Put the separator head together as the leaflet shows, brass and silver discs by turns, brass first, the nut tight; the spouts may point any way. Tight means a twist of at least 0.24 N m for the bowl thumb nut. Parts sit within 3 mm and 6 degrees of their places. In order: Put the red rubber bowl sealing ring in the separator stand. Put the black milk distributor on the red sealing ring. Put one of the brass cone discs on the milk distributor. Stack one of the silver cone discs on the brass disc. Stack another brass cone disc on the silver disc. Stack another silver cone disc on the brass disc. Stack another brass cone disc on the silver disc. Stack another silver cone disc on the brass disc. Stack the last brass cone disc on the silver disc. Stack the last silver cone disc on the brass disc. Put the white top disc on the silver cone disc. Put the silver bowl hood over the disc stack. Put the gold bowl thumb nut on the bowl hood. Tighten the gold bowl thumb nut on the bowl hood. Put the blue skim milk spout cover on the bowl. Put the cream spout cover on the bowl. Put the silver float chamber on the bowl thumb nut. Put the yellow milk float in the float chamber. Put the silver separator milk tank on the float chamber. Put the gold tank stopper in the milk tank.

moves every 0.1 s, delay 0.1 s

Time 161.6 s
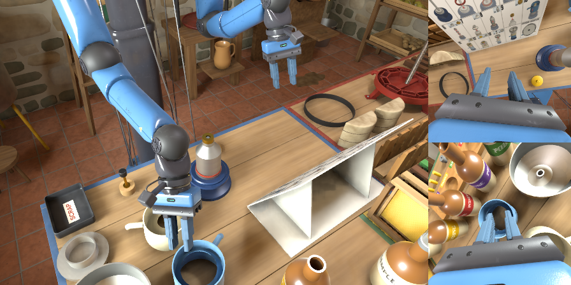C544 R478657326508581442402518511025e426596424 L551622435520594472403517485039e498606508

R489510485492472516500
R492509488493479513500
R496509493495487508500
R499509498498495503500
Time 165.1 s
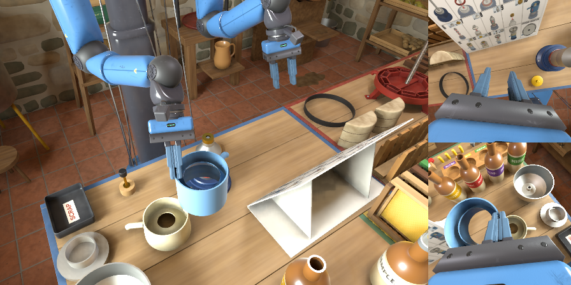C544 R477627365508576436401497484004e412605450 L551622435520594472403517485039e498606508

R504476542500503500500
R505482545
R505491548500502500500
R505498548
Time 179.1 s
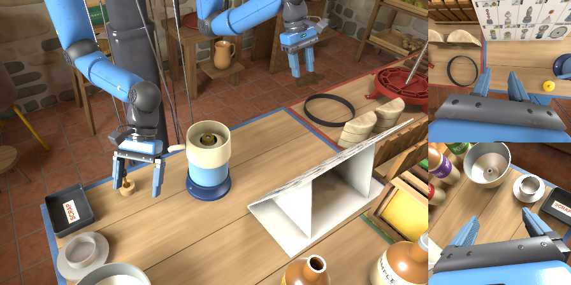C544 R445655361486581443404503528094e402606457 L568622451527594478409517462039e499606509

R458523475498500502500
R457523475497500502500
R457522475497499502500
R459522476498499502500
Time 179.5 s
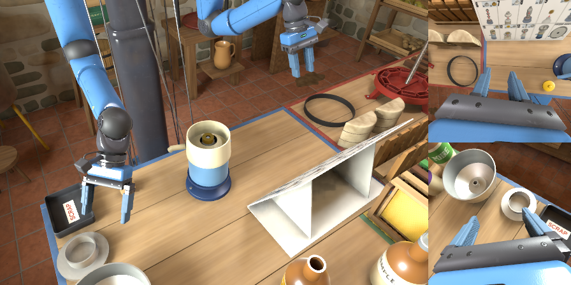C544 R426665350485579440404501527094e402606457 L568622451527594478409517462039e499606509

R464522478498500502500
R472520482
R483516490499500501500
R493511495
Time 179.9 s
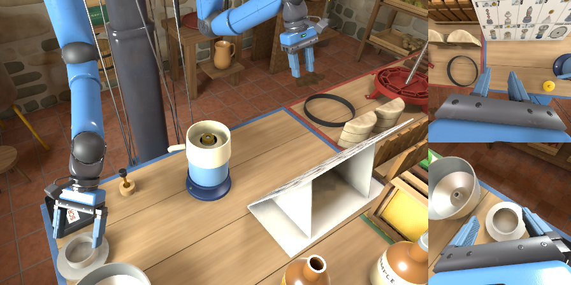C544 R411674341483577438403500526094e403606451 L568622451527594478409517462039e499606509

R499506499
R500501500
hold
hold
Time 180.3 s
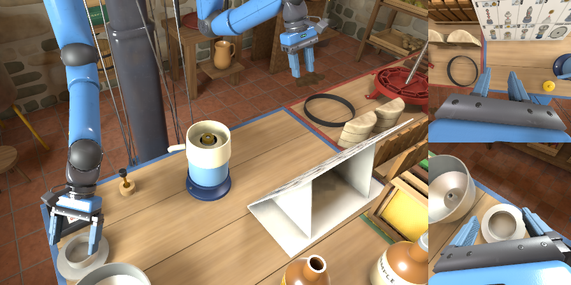C544 R410676341483577438403500526094e403606451 L568622451527594478409517462039e499606509

hold
R500509500
R499519500
R500522500
R500520500
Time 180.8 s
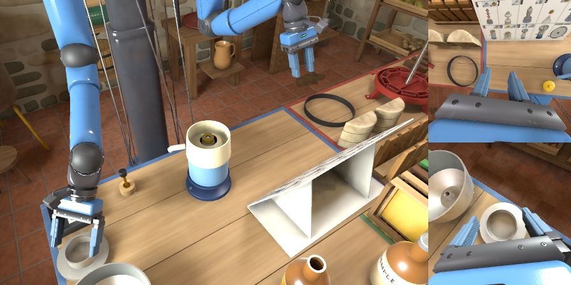C544 R410683340483577438403499526094e404605448 L568622451527594478409517462039e499606509

R500515500
R500509500500499500460
R500505501500499500460
R500502500500500500460
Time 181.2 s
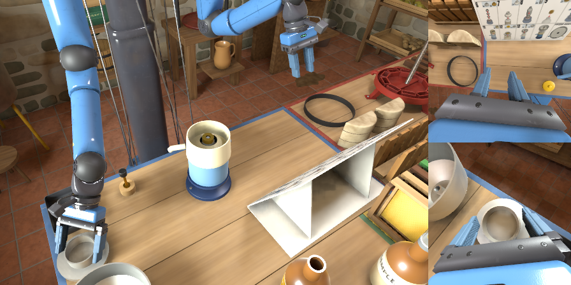C544 R410688340483576438403500525094e404605446 L568622451527594478409517462039e499606509

hold
R500500500500500500460
R500500500500500500490
R500500500500500500490
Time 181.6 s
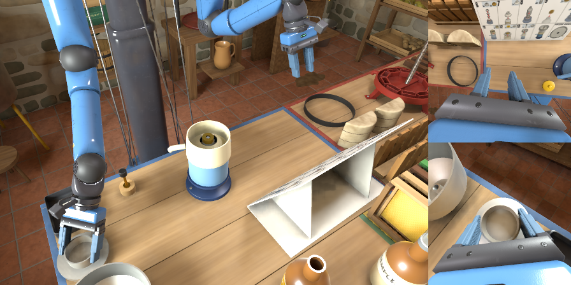C544 R410688340483577438403499526077e404605445 L568622451527594478409517462039e499606509

R500500500500500500490
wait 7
R506490499
R513478498
R523469501500497500500
R530466507500493500500
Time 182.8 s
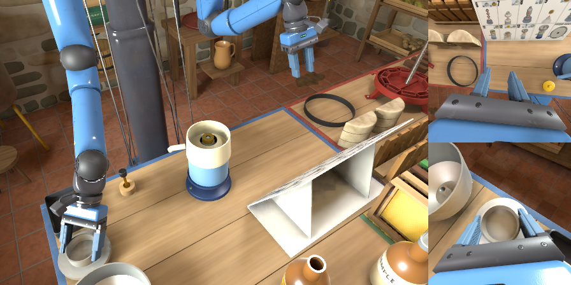C544 R414682340484577438403499525077e404605448 L568622451527594478409517462039e499606509

R533466515500489500500
R534468523500486500500
R533469526500484499500
R533469526500483499500
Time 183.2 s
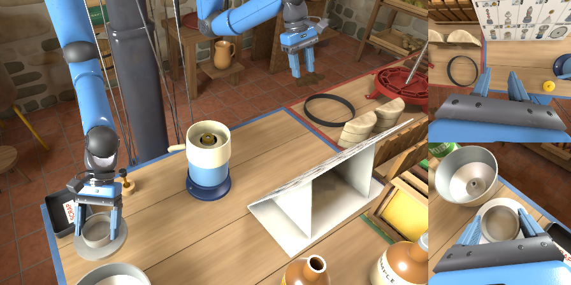C544 R429667348495577436400499507077e401606459 L568622451527594478409517462039e499606509

R534469527500484500500
R534469527500484500500
R534470527500483499500
R534470527500483499500
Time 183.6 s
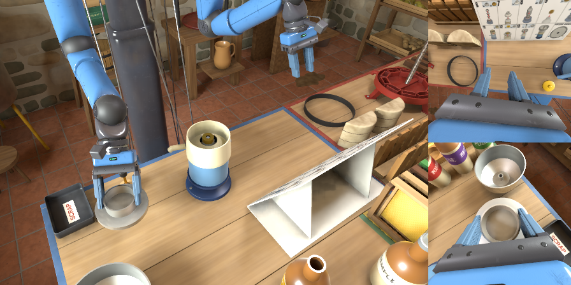C544 R445652362513577437402500479077e396605467 L568622451527594478409517462039e499606509

R534469527500484500500
R533469527500484500500
R534470528500484499500
R534472528500484500500
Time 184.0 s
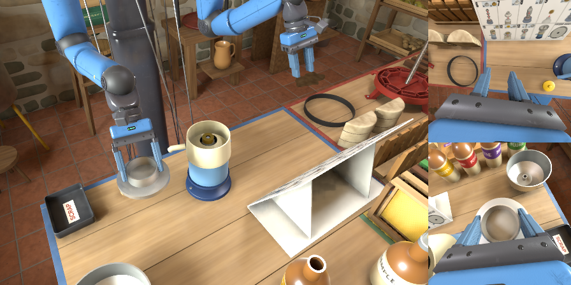C544 R458640373526577441409499459077e392605469 L568622451527594478409517462039e499606509

R531480525500486500500
R526488520500490499500
R519495515501493499500
R513499510501496500500
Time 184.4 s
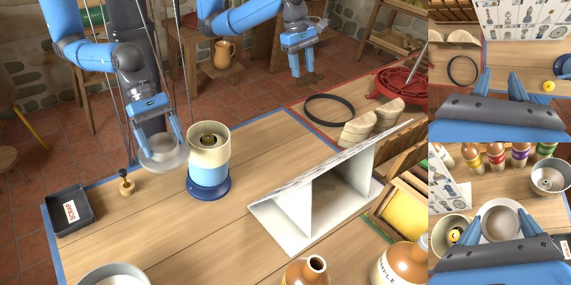C544 R471632384537577447418500443077e392605467 L568622451527594478409517462039e499606509

R507500505500498500500
hold
R501500500
hold
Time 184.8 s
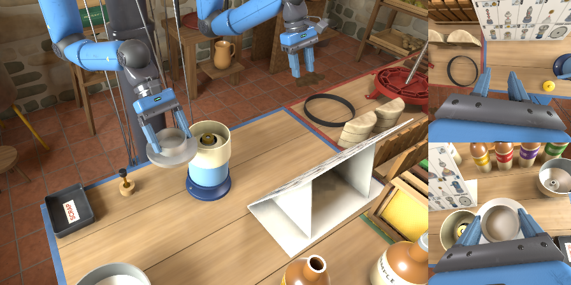C544 R473632385538577448419500441077e392605466 L568622451527594478409517462039e499606509

hold
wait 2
R509500507
R519500515
R529499521
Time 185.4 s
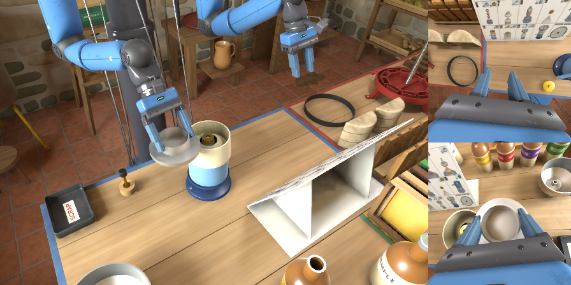C544 R477633388538577448419500441077e392605465 L568622451527594478409517462039e499606509

R535499525
R536500526
R532501523
R524501517
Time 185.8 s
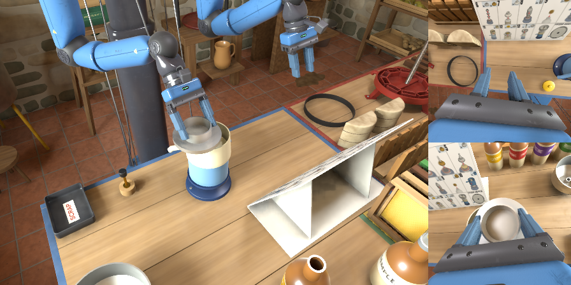C544 R494633400537577448419500441077e398606459 L568622451527594478409517462039e499606509

R515503511
R507505506
R502507502
R500507500
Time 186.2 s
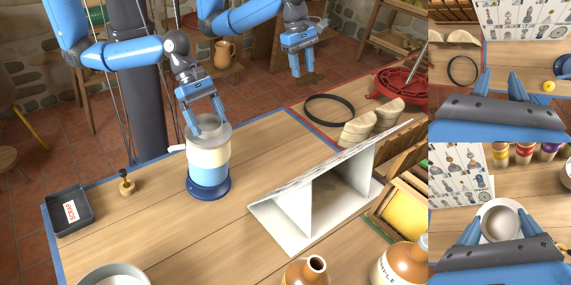C544 R497635402538577448419500441077e400606458 L568622451527594478409517462039e499606509

R499507500
R499505500
R500502500
R500501500
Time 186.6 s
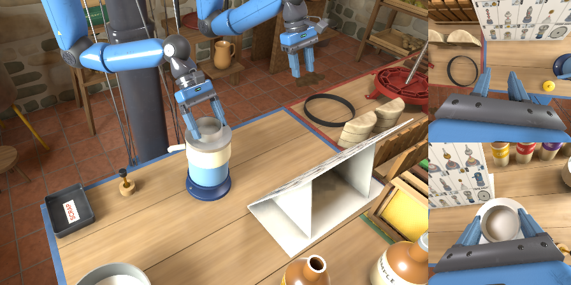C544 R496637402538577448419500441077e400606458 L568622451527594478409517462039e499606509

hold
hold
R500501500501500500514
R500501500500500500511
hold
